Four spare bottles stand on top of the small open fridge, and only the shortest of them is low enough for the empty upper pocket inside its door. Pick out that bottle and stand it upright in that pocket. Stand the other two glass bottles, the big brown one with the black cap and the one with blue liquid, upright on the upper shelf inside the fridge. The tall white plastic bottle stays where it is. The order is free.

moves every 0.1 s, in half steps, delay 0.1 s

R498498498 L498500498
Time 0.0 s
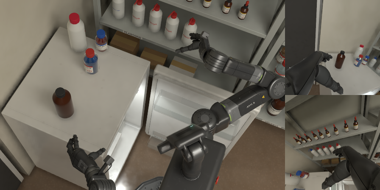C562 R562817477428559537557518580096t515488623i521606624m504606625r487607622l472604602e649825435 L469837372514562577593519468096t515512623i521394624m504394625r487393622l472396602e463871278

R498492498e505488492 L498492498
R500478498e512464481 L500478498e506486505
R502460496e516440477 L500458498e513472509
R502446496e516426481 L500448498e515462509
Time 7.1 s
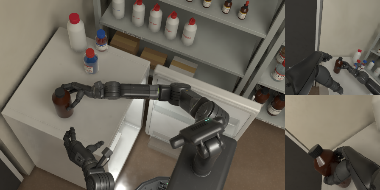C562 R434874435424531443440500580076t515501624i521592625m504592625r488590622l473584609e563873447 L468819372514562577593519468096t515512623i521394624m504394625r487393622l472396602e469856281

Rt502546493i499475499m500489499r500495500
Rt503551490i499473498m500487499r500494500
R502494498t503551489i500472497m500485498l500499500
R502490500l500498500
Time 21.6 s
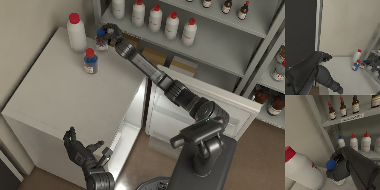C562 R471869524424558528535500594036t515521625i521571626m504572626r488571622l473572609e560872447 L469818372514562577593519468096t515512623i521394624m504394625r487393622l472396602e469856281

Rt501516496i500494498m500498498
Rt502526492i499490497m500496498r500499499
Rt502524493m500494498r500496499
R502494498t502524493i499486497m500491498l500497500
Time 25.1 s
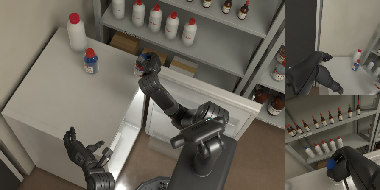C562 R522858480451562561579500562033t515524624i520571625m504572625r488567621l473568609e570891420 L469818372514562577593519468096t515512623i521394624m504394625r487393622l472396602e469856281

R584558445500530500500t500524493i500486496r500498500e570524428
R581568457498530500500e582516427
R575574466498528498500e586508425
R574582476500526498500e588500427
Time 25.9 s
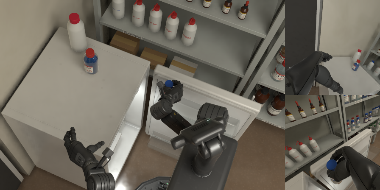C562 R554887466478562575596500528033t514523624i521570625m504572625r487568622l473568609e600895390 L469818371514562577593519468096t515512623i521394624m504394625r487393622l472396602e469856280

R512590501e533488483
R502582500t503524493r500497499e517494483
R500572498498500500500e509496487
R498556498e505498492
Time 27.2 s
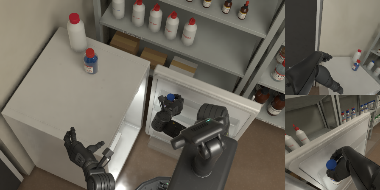C562 R558919466482562576597500523033t515523624i521570625m504572625r487567621l473568609e609893384 L469818371514562577593519468096t515512623i521394624m504394625r487393622l472396602e469856281

Rt500499500i500501500m500501500r500501500l500501500
Rt500499500i500501500m500502500r500502500l500502500
Rt500499500i500502500m500502500r500503500l500503500
Rt499498500i500502500m500503500r500503500l500503500
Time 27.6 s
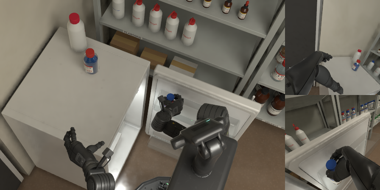C562 R558919466482562576597500523037t516521624i521572625m504573625r487569621l472569609e608893384 L469818371514562577593519468096t515512623i521394624m504394625r487393622l472396602e469856281

Rt499494500i499506500m500505500r500507500l500507500
Rt499492500i500507500m500505500r500510500l500512500
Ri500505500r500508500l500510500
Rt500498500
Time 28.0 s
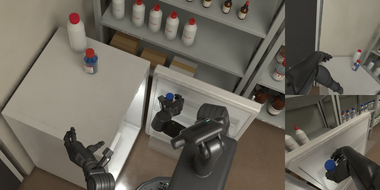C562 R558919466482562576597501523049t515515625i521579625m504579625r487577621l472579609e608893384 L469818371514562577593519468096t515512623i521394624m504394625r487393622l472396602e469856281

R500496500t500499500i500501500m500502500r500503500l500503500
R500484498t500498500i500503500m500503500r500504500l500503500
R502470494t500498500i500502500m500502500r500503500
R503454488t500494500i500506500m500506500r500506500l500505500
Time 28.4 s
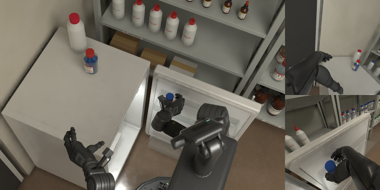C562 R558917465482562576597501523054t515512625i521581625m504581625r487582621l472584609e609893384 L469818371514562577593519468096t515512623i521394624m504394625r487393622l472396602e469856281

R503446484e504498498
R503446486
R503454490t500499500l500501500
R502472494
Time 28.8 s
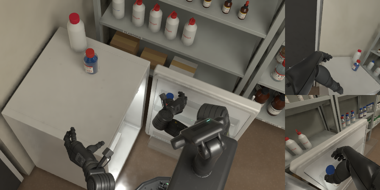C562 R559907462482563576597501523064t515507625i521586625m504586625r487587621l472588609e609892383 L469818371514562577593519468096t515512623i521394624m504394625r487393622l472396602e469856281

hold
hold
hold
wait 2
R498502502
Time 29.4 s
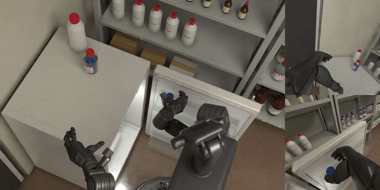C562 R559904462482562576597501523064t515507625i521586625m504586625r487587621l472589609e609892382 L469818371514562577593519468096t515512623i521394624m504394625r487393622l472396602e469856281

R496502504
hold
R498500502
hold
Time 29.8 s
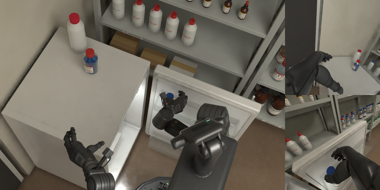C562 R559905462482562576597501523064t515507625i521586625m504586625r487587621l472589609e608893383 L469818371514562577593519468096t515512623i521394624m504394625r487393622l472396602e469856281

hold
R480486504502492500500t500497500i500504500m500503500r500503500l501503499
R458472505504482500500t500491500i500509500m500509500r500509500l500507497
R435458511504472502500t500486500i500512500m500513500r500512500l500511495e487508535
R421452515506466502500i500510500m500511500r500511500e484508545
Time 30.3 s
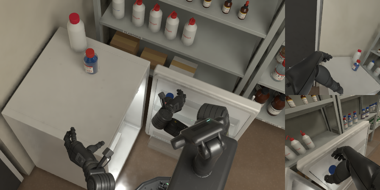C562 R555902463478561576596500528070t515505625i521590625m504590625r487590622l473592608e608893384 L469818371514562577593519468096t515512623i521394624m504394625r487393622l472396602e469856281

R411446517506462503500i500506500e478508552
R409446518506462503500e480504570
R409446520506462505500e481500588
R409448521506462505500
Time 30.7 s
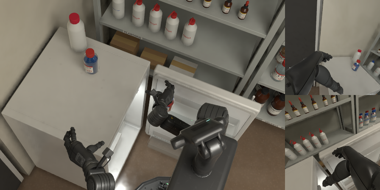C562 R537892466458558570586500551092t515493625i521600625m504600625r487601622l472600604e603895395 L469818371514562577593519468096t515512623i521394624m504394625r487393622l472396602e469856281

R412452525506460505500
R410452527506460503500
R410454529506462505500
R407456536504462506500
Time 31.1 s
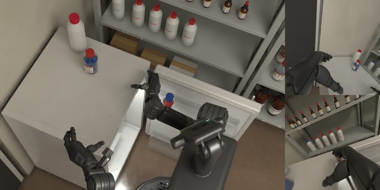C562 R518882471439553558569500573092t515493625i521600625m504600625r487601622l472600604e597894409 L469818371514562577593519468096t515512623i521394624m504394625r487393622l472396602e469856281

R409462542504462506500e467484565
R408464548505462508500e472478571
R410470548503462508500e474474570
R415472545503464508500e473472564
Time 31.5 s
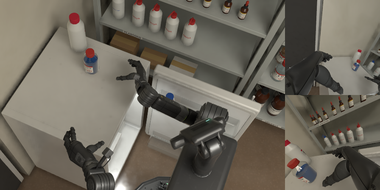C562 R498874478423549541547499588092t515493625i521600625m504600625r487601622l472600604e589891422 L469818371514562577593519468096t515512623i521394624m504394625r487393622l472396602e469856281

R429476538502470506500e478474554
R444480529502476504500e481476542
R469488515500486502500e490486523
Re499496508
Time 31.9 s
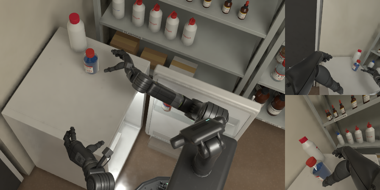C562 R482869486414545524527499596092t515493625i521600625m504600625r487601622l472600604e584886434 L469818372514562577593519468096t515512623i521394624m504394625r487393622l472396602e469856281

hold
hold
hold
hold
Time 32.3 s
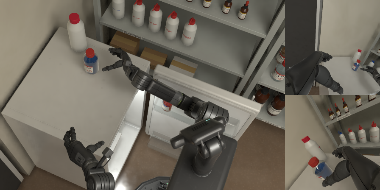C562 R481868486413544522525500597092t515493625i521600625m504600625r487601622l472600604e584885435 L469818372514562577593519468096t515512623i521394624m504394625r487393622l472396602e469856281

hold
R502498496
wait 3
R487506509500492500500
R469516519500484500500
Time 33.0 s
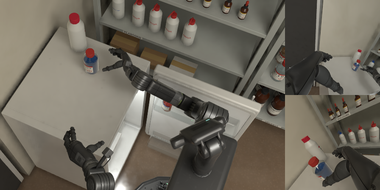C562 R481868486413545522525500597092t515493625i521600625m504600625r487601622l472600604e584885435 L469818372514562577593519468096t515512623i521394624m504394625r487393622l472396602e469856281

R452526526500480500500
R438534525500480500500e476482526
R433534520e461488515
R437530511t500502500i500497500m500497500r500497500l500498502
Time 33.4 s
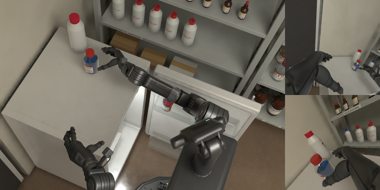C562 R472874490411545511512500599092t515493625i521600625m504600625r487601622l472600604e582883439 L469818372514562577593519468096t515512623i521394624m504394625r487393622l472396602e469856281

R450522502500498500500t500503501i500498501m500499500
R462516499t500515502i500492501m500496500
R482506499t500501500i499500500m500499500l500502499
Rt500510501i500495500m500496500l501500500
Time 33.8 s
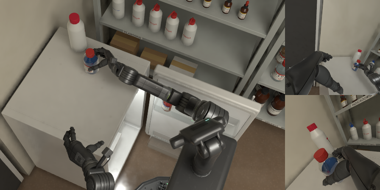C562 R461879492411545508510500600086t515497626i521597626m504599625r487598622l472598605e573882439 L468818372514562577593519468096t515512623i521394624m504394625r487393622l472396602e469856281

R502496500t500493498i500503499m501500500l500501500
Rt500502500i500499500m500498500r500496500l500495502
Rt501517500i500491501m500494500r500493500l500494503
Rt500500499i500497499m500495500r500495500l500498501
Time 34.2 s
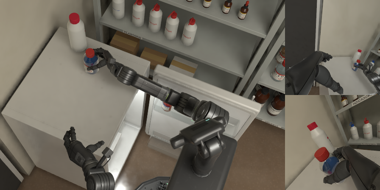C562 R460880492411545509510500600081t515500625i521596626m504596625r487597622l472598606e572882438 L469818372514562577593519468096t515512623i521394624m504394625r487393622l472396602e469856281

Rt500502499i500493499m500491500r500493500l500497501
Rt500488498i500506499m500488500r500489500l500492502
Ri500506500m500492500r500488500l500489502
Rt501517499i500491500m500497499r500497500l500497501
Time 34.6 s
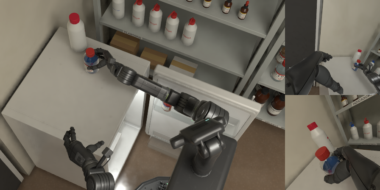C562 R460880492411545509510500600070t515504625i521590625m504588626r487588622l473591609e572882438 L469818372514562577593519468096t515512623i521394624m504394625r487393622l472396602e469856281

Rt502539496i500477499m500496499l500501500
Rt503552489i499470497m500492498l500502500
Rt502544490m500486498r501491499
Rt503546487i499473495m500481496l500496500
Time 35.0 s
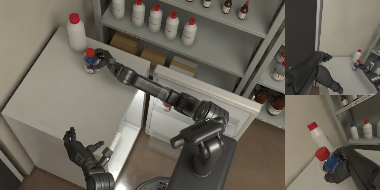C562 R460880492411545509510500600062t516510625i521585626m504587625r487586621l472587610e572882438 L469818371514562577593519468096t515512623i521394624m504394625r487393622l472396602e469856281

R502494500l500495500
R502490498r501490499
R500484498m501482497
R500474498
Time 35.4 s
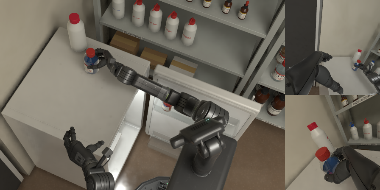C562 R460879492411545509510500600061t516508625i521584625m503585625r487584621l472582610e572882438 L469819372514562577593519468096t515512623i521394624m504394625r487393622l472396602e469856281

R502466498
R504464496
R504474496
R502484498
